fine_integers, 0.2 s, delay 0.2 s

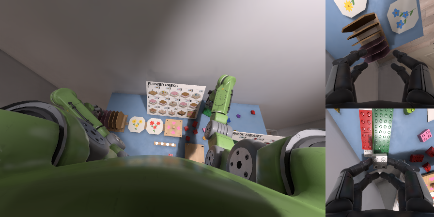R 523 -315 909, -1 0 -100, -93 37 1, 26, tips 18 -20 147, 18 22 146, -18 8 142, -18 -8 142. L 291 473 991, -1 0 -100, -89 45 0, 58, tips 19 37 146, 18 -37 147, -18 -37 147, -18 37 146. Base. Camera 92 7 1666, 41 4 -91, 11 -99 0
52270,-31451,90911,17548,-25993,-149,2641,1811,-2047,14686,1842,2195,14640,-1842,794,14248,-1842,-809,14241,29068,47339,99145,16466,-26689,-10,5768,1864,3668,14625,1842,-3701,14686,-1842,-3726,14691,-1842,3653,14602,0,0,0

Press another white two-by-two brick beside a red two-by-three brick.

55451,-32247,89125,16897,-26431,41,1156,1812,-1037,14275,1842,777,14175,-1842,839,14181,-1842,-853,14174,29107,47306,99135,16468,-26691,5,5747,1864,3671,14622,1842,-3692,14692,-1842,-3717,14697,-1842,3681,14606,5,-1,-1
